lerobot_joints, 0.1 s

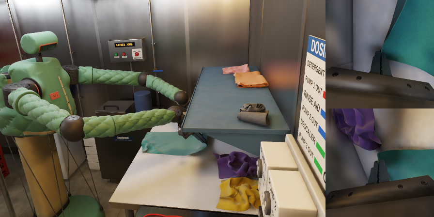R joints 82 26 -89 73 -130 53 -39, 1090 -84 990, 69 11 -72, -71 -11 -69, 2. L joints 78 33 -84 80 43 -60 -31, 1063 173 989, 70 2 -72, -72 -2 -70, 2. Torso joints 719. Base. Camera 1308 -1341 1646, -30 89 -34, 95 30 -8
{"right_j1.pos": 81.7, "right_j2.pos": 25.9, "right_j3.pos": -89.0, "right_j4.pos": 72.7, "right_j5.pos": -129.6, "right_j6.pos": 52.5, "right_j7.pos": -39.0, "right_grip.pos": 2, "left_j1.pos": 78.1, "left_j2.pos": 32.9, "left_j3.pos": -83.9, "left_j4.pos": 79.8, "left_j5.pos": 42.8, "left_j6.pos": -60.3, "left_j7.pos": -30.8, "left_grip.pos": 2, "t1.pos": 719.3, "forward.pos": 0.0, "left.pos": 0.0, "turn_left.pos": 0.0}

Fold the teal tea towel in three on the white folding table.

{"right_j1.pos": 80.8, "right_j2.pos": 24.7, "right_j3.pos": -89.0, "right_j4.pos": 70.1, "right_j5.pos": -130.9, "right_j6.pos": 50.2, "right_j7.pos": -39.1, "right_grip.pos": 1, "left_j1.pos": 77.3, "left_j2.pos": 32.0, "left_j3.pos": -83.8, "left_j4.pos": 77.3, "left_j5.pos": 41.6, "left_j6.pos": -58.2, "left_j7.pos": -31.1, "left_grip.pos": 1, "t1.pos": 719.3, "forward.pos": 0.0, "left.pos": 0.0, "turn_left.pos": 0.0}
